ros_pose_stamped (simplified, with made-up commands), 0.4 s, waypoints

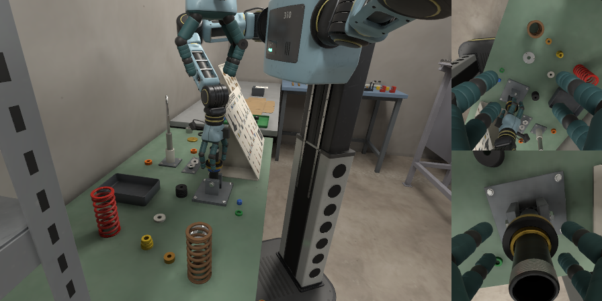R 319 -11 133, 0 0 -100, -65 -76 0, 66, tips 18 -41 131, 19 41 131, -19 42 131, -19 -41 131. L 403 265 464, 0 0 -100, 100 -8 0, 55, tips 19 36 131, 19 -36 131, -19 -36 131, -19 36 131. Base. Camera 522 731 511, -29 -87 -40, -95 30 3
right_pose: {position: {x: 0.3191, y: -0.0109, z: 0.1329}, orientation: {x: 0.939, y: -0.344, z: 0.001, w: 0.002}}
right_gripper: {position: 0.0658}
right_thumb: {thumb_x: 0.0183, thumb_y: -0.0408, thumb_z: 0.1312}
right_index: {index_x: 0.0186, index_y: 0.0413, index_z: 0.1311}
right_middle: {middle_x: -0.0186, middle_y: 0.0416, middle_z: 0.1308}
right_ring: {ring_x: -0.0186, ring_y: -0.0414, ring_z: 0.1311}
left_pose: {position: {x: 0.4034, y: 0.2650, z: 0.4639}, orientation: {x: 0.735, y: 0.678, z: 0.000, w: 0.002}}
left_gripper: {position: 0.0551}
left_thumb: {thumb_x: 0.0186, thumb_y: 0.0358, thumb_z: 0.1310}
left_index: {index_x: 0.0186, index_y: -0.0355, index_z: 0.1312}
left_middle: {middle_x: -0.0186, middle_y: -0.0356, middle_z: 0.1314}
left_ring: {ring_x: -0.0186, ring_y: 0.0357, ring_z: 0.1309}
base: {forward: 0.0000, left: 0.0000, turn_left: 0.000}

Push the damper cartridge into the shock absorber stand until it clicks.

right_pose: {position: {x: 0.3184, y: -0.0111, z: 0.1335}, orientation: {x: 0.939, y: -0.344, z: 0.001, w: 0.000}}
right_gripper: {position: 0.0636}
right_thumb: {thumb_x: 0.0183, thumb_y: -0.0397, thumb_z: 0.1312}
right_index: {index_x: 0.0186, index_y: 0.0403, index_z: 0.1311}
right_middle: {middle_x: -0.0186, middle_y: 0.0406, middle_z: 0.1308}
right_ring: {ring_x: -0.0186, ring_y: -0.0400, ring_z: 0.1309}
left_pose: {position: {x: 0.4025, y: 0.2646, z: 0.4645}, orientation: {x: 0.735, y: 0.678, z: 0.001, w: 0.002}}
left_gripper: {position: 0.0553}
left_thumb: {thumb_x: 0.0186, thumb_y: 0.0354, thumb_z: 0.1310}
left_index: {index_x: 0.0186, index_y: -0.0353, index_z: 0.1312}
left_middle: {middle_x: -0.0186, middle_y: -0.0353, middle_z: 0.1315}
left_ring: {ring_x: -0.0186, ring_y: 0.0357, ring_z: 0.1310}
